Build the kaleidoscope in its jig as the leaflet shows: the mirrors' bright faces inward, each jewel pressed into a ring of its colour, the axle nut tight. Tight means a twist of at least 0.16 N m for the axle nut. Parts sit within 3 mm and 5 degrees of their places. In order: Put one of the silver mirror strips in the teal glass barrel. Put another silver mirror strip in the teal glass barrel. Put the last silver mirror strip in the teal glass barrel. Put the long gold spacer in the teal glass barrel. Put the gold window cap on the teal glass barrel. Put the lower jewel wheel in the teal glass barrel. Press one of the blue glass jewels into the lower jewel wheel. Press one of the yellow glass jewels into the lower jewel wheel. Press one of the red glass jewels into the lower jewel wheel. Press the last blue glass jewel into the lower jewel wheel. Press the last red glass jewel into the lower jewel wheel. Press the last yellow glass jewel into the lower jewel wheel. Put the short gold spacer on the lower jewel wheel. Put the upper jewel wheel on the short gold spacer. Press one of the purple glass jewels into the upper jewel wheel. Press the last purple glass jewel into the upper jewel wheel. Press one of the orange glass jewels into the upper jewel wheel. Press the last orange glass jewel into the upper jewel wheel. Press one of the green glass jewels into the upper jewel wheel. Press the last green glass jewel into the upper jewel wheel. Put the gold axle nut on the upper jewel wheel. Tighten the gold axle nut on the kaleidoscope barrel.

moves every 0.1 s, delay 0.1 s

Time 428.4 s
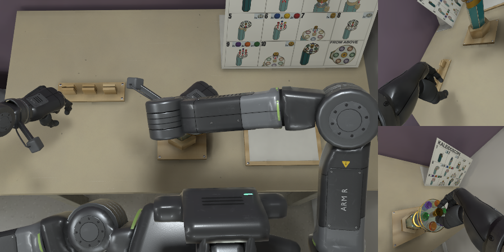C573 R507717328501600500565499576009t512530625i518564626m506544570r490541562l479541556e566650300 L418741330499600499434499425013t515473625i515433625m507456574r490460566l479461560e381702240

Rt502497499i498505500
Rt501496500i499505500
Rt496498500i503503500
Rt489501500i510500500
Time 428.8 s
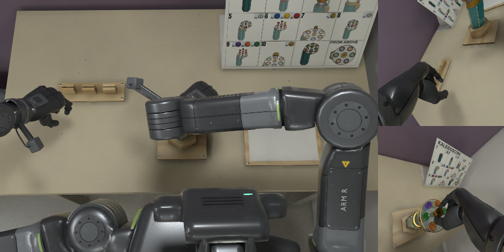C573 R507717328501600500565499576014t515527624i515568626m506544570r490541562l479541556e566650300 L418741330499600499434499425013t515473625i515433625m507456574r490460566l479461560e381702240

Rt484506500i514495500
Rt486508500i513493500
Rt494509500i506492500
Rt504510499i499490498
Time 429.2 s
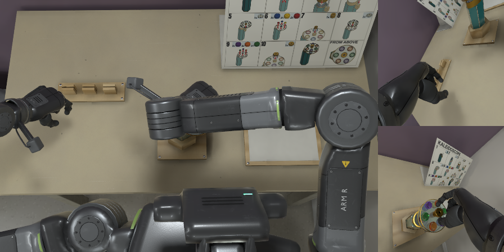C573 R507717328501600500565499576007t499531625i530564626m506544570r490541562l479541556e566650300 L418741330499600499434499425013t515473625i515433625m507456574r490460566l479461560e381702240

Rt510512499i494488497
Rt511508500
Rt510506500i495493498
Ri495493497
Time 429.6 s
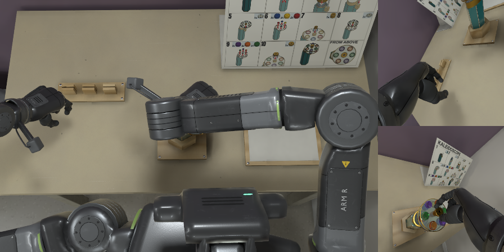C573 R507717328501600500565499576000t501537625i528558625m506544570r490541562l479541556e566650300 L418741330499600499434499425013t515473625i515433625m507456574r490460566l479461560e381702240

Rt511507498i494493497
R501500501t512507498i494493497
Rt512508497i493493497
Rt512510497i494492497
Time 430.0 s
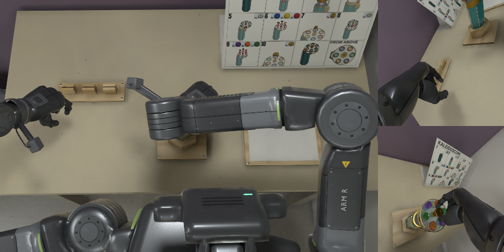C573 R507717328501600500565499576005t505533625i524561626m506544570r490541562l479541556e566650300 L418741330499600499434499425013t515473625i515433625m507456574r490460566l479461560e381702240

Rt511511496i494491497
Rt510512496
Rt505501499i497502500
Rt503498500i499504500
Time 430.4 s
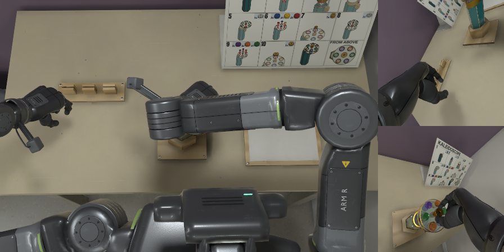C573 R507717328501600500565499576009t513530625i516563626m506544570r490541562l479541556e566650300 L418741330499600499434499425013t515473625i515433625m507456574r490460566l479461560e381702240

Rt501496500i499506500
Rt499497500i502504500
Rt492500500i508501500
Rt486504500i513496500
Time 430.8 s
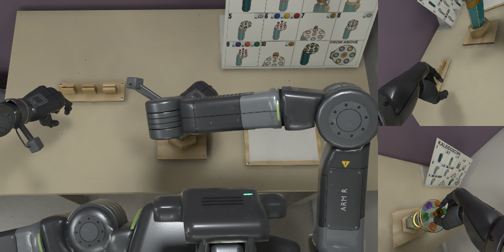C573 R507717328501600500565499576016t515526625i516569626m506544570r490541562l479541556e566650300 L418741330499600499434499425013t515473625i515433625m507456574r490460566l479461560e381702240

Rt484508500i514493500
Rt491509499i509492499
Rt500510499i501491499
Rt507511499i495489498
